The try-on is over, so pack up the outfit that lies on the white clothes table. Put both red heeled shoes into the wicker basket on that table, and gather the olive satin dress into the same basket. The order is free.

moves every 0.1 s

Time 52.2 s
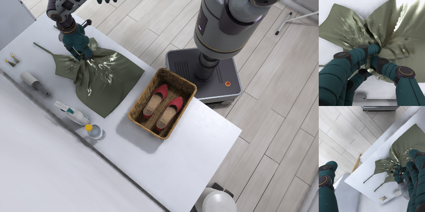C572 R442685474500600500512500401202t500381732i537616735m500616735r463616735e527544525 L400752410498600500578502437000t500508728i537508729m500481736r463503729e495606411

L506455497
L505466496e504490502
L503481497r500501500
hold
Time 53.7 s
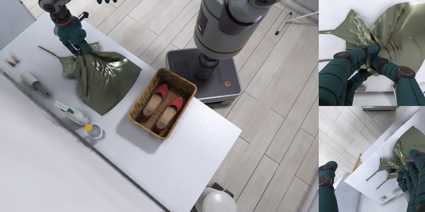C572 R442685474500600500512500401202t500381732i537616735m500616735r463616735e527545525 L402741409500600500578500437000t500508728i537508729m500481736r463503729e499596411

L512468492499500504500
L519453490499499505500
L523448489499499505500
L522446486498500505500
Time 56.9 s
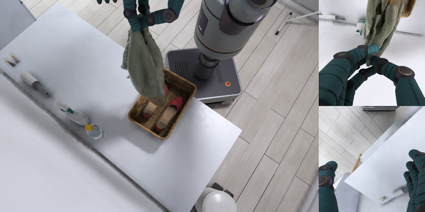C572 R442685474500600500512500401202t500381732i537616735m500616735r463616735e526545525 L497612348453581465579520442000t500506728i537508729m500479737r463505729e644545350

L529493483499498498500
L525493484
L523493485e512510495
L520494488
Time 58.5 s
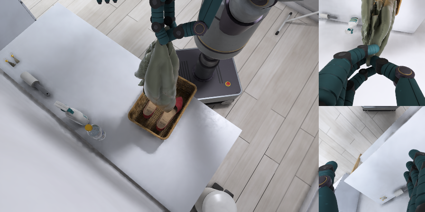C572 R442685474500600500512500401202t500381732i537616735m500616735r463616735e526545525 L513609337455582464580518443000t500506728i537508729m500479737r463505729e659557345

hold
hold
hold
hold
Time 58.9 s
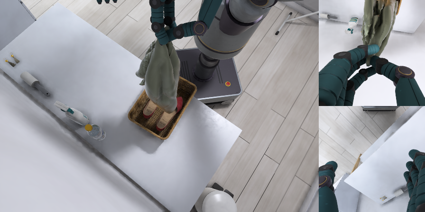C572 R442685474500600500512500401202t500381732i537616735m500616735r463616735e526545525 L513610337455582464580518443000t500506728i537508729m500479737r463505729e659557345

hold
hold
hold
hold
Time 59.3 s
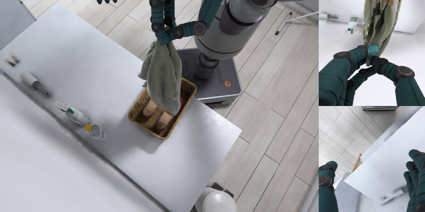C572 R442685474500600500512500401202t500381732i537616735m500616735r463616735e526545525 L513610337455582464580518443000t500506728i537508729m500479737r463505729e659557345

hold
hold
hold
hold
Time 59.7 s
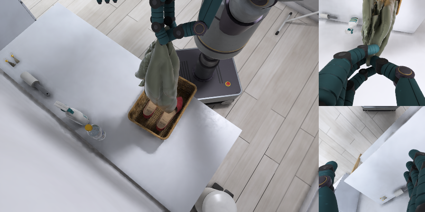C572 R442685474500600500512500401202t500381732i537616735m500616735r463616735e526545525 L513610337455582464580518443000t500506728i537508729m500479737r463505729e659557345

hold
hold
hold
hold
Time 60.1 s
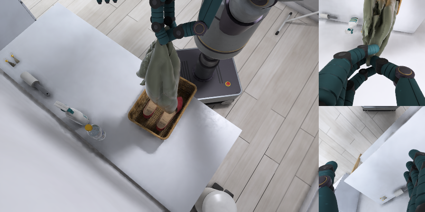C572 R442685474500600500512500401202t500381732i537616735m500616735r463616735e526545525 L513610337455582464580518443000t500506728i537508729m500479737r463505729e659557345

hold
hold
hold
hold
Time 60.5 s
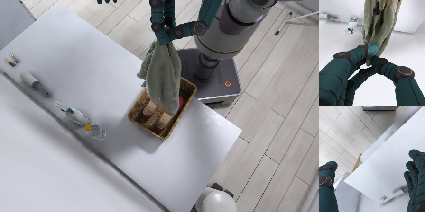C572 R442685474500600500512500401202t500381732i537616735m500616735r463616735e526545525 L513610337455582464580518443000t500506728i537508729m500479737r463505729e659557345

hold
hold
hold
hold
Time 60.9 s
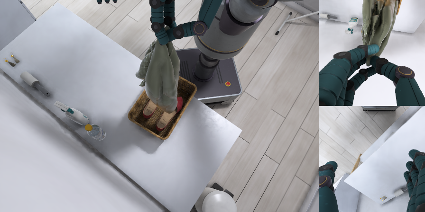C572 R442685474500600500512500401202t500381732i537616735m500616735r463616735e526545525 L513610337455582464580518443000t500506728i537508729m500479737r463505729e659557345

hold
hold
hold
hold
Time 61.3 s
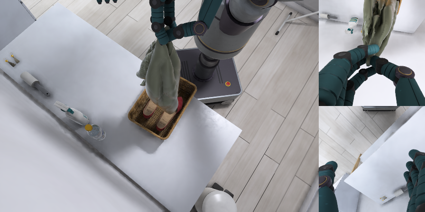C572 R442685474500600500512500401202t500381732i537616735m500616735r463616735e526545525 L513610337455582464580518443000t500506728i537508729m500479737r463505729e659557345

hold
hold
hold
hold
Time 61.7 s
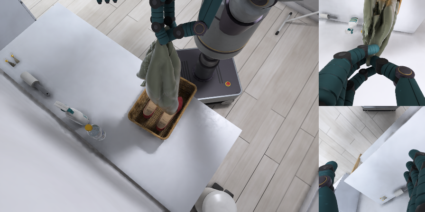C572 R442685474500600500512500401202t500381732i537616735m500616735r463616735e526545525 L513610337455582464580518443000t500506728i537508729m500479737r463505729e659557345

hold
hold
hold
hold
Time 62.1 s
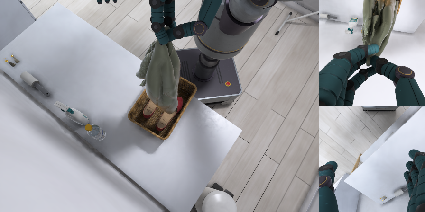C572 R442685474500600500512500401202t500381732i537616735m500616735r463616735e526545525 L513610337455582464580518443000t500506728i537508729m500479737r463505729e659557345

hold
hold
hold
hold
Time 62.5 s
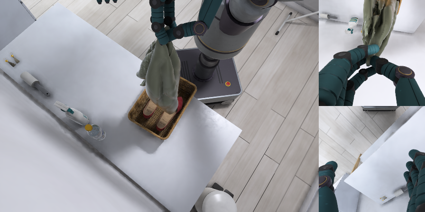C572 R442685474500600500512500401202t500381732i537616735m500616735r463616735e526545525 L513610337455582464580518443000t500506728i537508729m500479737r463505729e659557345

hold
hold
hold
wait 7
L502513501501500498500
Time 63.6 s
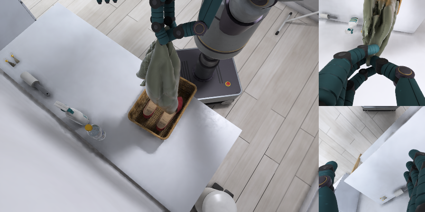C572 R442685474500600500512500401202t500381732i537616735m500616735r463616735e526545525 L513610337455582464580518443000t500506728i537508729m500479737r463505729e659557345

L502529500503500496500e494498498
L501541499505500495500
L501546499505500494500e490496498
L502549498505500494500
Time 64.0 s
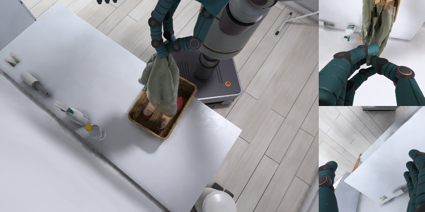C572 R442685474500600500512500401202t500381732i537616735m500616735r463616735e526545525 L513626336462587469582515444000t500506728i537508729m500479737r463505729e656555344

L503550498506500494500
L504551497506501494500e484492498
L504552498506501494500
L503553498506500495500e477489500
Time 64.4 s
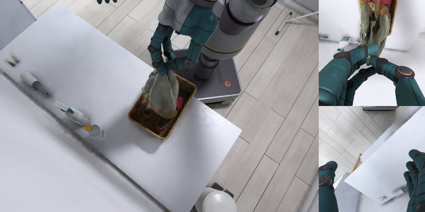C572 R442685474500600500512500401202t500381732i537616735m500616735r463616735e526545525 L514650335472593477583511445000t500506728i537508729m500479737r463505729e648551345

L503554499506500495500
L503554502506501495500e465485505
L503553504505500495500m500523491e458482508
L503545506504500496500
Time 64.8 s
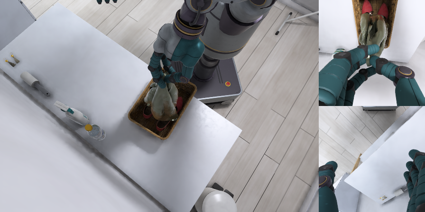C572 R442685474500600500512500401202t500381732i537616735m500616735r463616735e526545525 L515675335482597485584507446000t500506728i537508729m500479737r463505729e632543348

L503537507503500498500
L504531507502500499500
L504523506
L503515505
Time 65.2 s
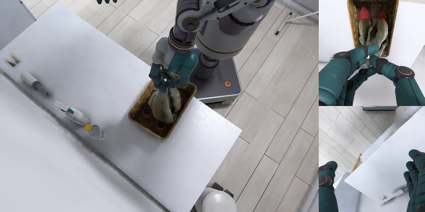C572 R442685474500600500512500401202t500381732i537616735m500616735r463616735e526545525 L516690337486598488584505446000t500506728i537508729m500479737r463505729e616536356

L503513505501500501500e492503495
L503513505e496511483
L503514505
L504519507501500500500e501522466
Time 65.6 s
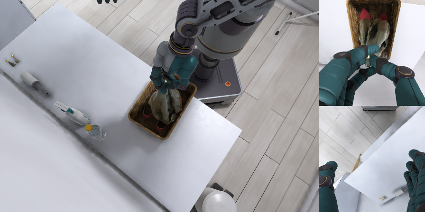C572 R442685474500600500512500401202t500381732i537616735m500616735r463616735e526545525 L516697338486598489584506447000t500506728i537508729m500479737r463505729e614539352

L507530511501500499500e501535452
L510540513501500499500
L510546516502501499500
L508547517502501498500
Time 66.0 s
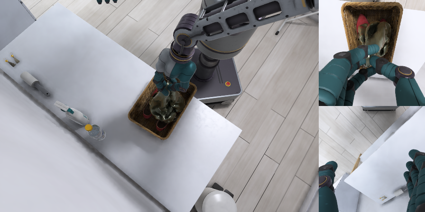C572 R442685474500600500512500401202t500381732i537616735m500616735r463616735e526545525 L520714343489599491584505446000t500506728i537508729m500479737r463505729e611553333

L508547517501500498500
L506544516501500499500
L505538513501500499500e481539471
L505533511
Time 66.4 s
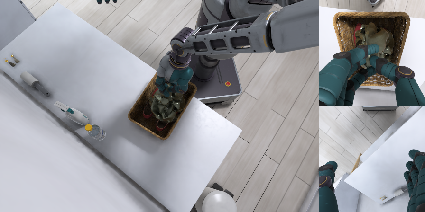C572 R442685474500600500512500401202t500381732i537616735m500616735r463616735e526545525 L522734349492599493584503447000t500506728i537508729m500479737r463505729e602571318

L504530510501500500500
L504530510
L503530509e495549474
L502529508500500500500
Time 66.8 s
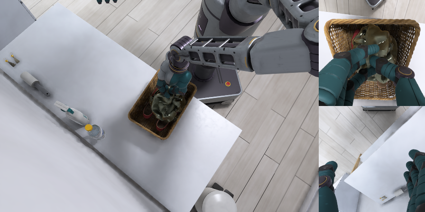C572 R442685474500600500512500401202t500381732i537616735m500616735r463616735e526545525 L523748353493600494584503446000t500506728i537508729m500479737r463505729e598588309

L502526506e496542482
L501518505e499535487
L501507503
L501500502500500500500
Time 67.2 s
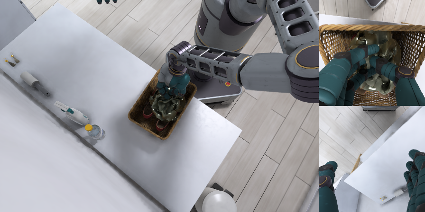C572 R442685474500600500512500401202t500381732i537616735m500616735r463616735e526545525 L523757354493600494584503447000t500506728i537508729m500479737r463505729e597601303

hold
hold
hold
hold
L500499500
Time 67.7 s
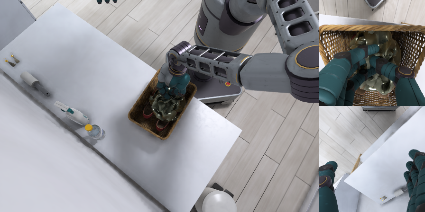C572 R442685474500600500512500401202t500381732i537616735m500616735r463616735e526545525 L524757354493600495584503447000t500506728i537508729m500479737r463505729e597601303

L500499499
L500499500
hold
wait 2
Lt500493495i500492502m500516493r500493501
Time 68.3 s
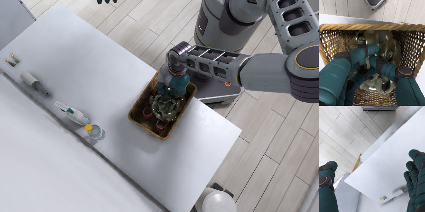C572 R442685474500600500512500401202t500381732i537616735m500616735r463616735e526545525 L523757354493600495585503447000t500506728i537508729m500479737r463505729e597601303

Lt500514501i500473505m500499496r500479504
Lt500529504i500466505m500486497r500471504
Lt500533505i500463504m500482498r500465504
Lt500529504i500477502r500471503
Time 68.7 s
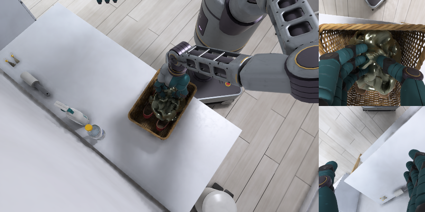C572 R442685474500600500512500401202t500381732i537616735m500616735r463616735e526545525 L523757354493600495585503447037t500532731i537471734m500466734r463473733e597601303

Lt500521502i500487501r500478502
Lt500509500r500486500
L501497501t500501500i500497500m500498500r500490500
L501487501t500501500i500494500m500495501r500496500
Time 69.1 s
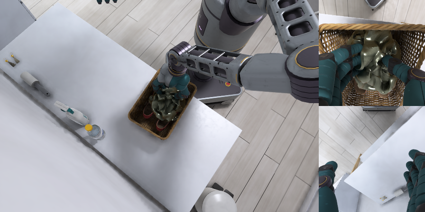C572 R442685474500600500512500401202t500381732i537616735m500616735r463616735e526545525 L523756354493600495585503447055t500544732i537462735m500461734r463454734e597601303

L501472501t500501500r500501500
L500458502m500497500r500503500
L497450504t500502500i500498500m500498500r500502500e508455520
L491448507t500507500i500493500m500493500r500495500
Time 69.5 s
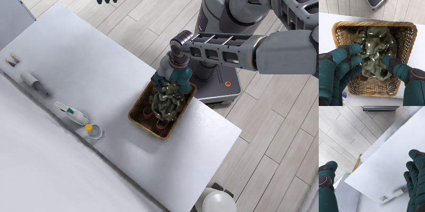C572 R442685474500600500512500401202t500381732i537616735m500616735r463616735e526545525 L522738355493600494584503447061t500546732i537457735m500457735r463456734e601586309

L484449510t500512500i500488500m500487500r500489500
L475454512t500516500i500483500m500483500r500484500
L467458514t500515500i500485500m500485500r500486500e482485511
L463461516
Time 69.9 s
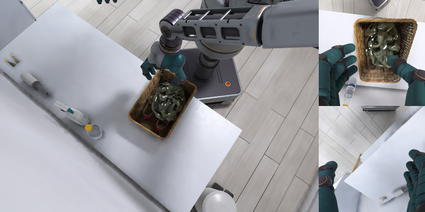C572 R442685474500600500512500401202t500381732i537616735m500616735r463616735e526545525 L511720360493600494584503447094t500562732i537440735m500440735r463440734e600573317

L461462518
L462464519
L464466520
L470472516
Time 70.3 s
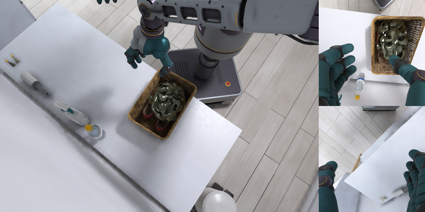C572 R442685474500600500512500401202t500381732i537616735m500616735r463616735e526545525 L495705368494600495585502447100t500565732i537437735m500437735r463438734e589571320

L478479511
L488488505
L497494502
hold
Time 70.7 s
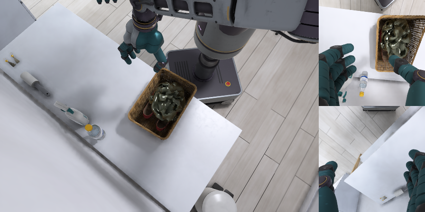C572 R442685474500600500512500401202t500381732i537616735m500616735r463616735e526545525 L491701369494600495585502447100t500565732i537437735m500437735r463438734e585571321

L501498502
hold
hold
hold
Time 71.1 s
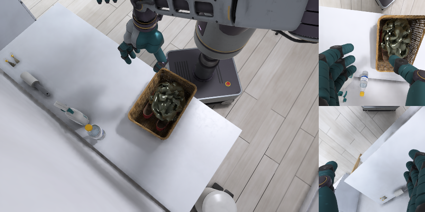C572 R442685474500600500512500401202t500381732i537616735m500616735r463616735e526545525 L491701369493600495584503447100t500565732i537437735m500437735r463438734e585571321

hold
hold
hold
hold
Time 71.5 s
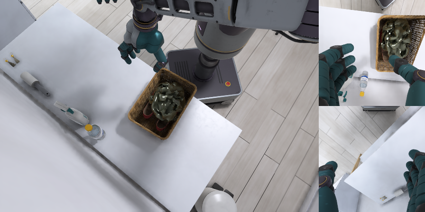C572 R442685474500600500512500401202t500381732i537616735m500616735r463616735e526545525 L491701369493600495584503447100t500565732i537437735m500437735r463438734e585571321

hold
hold
hold
hold
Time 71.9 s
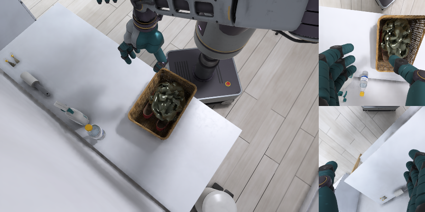C572 R442685474500600500512500401202t500381732i537616735m500616735r463616735e526545525 L491701369493600495584503447100t500565732i537437735m500437735r463438734e585571321

done
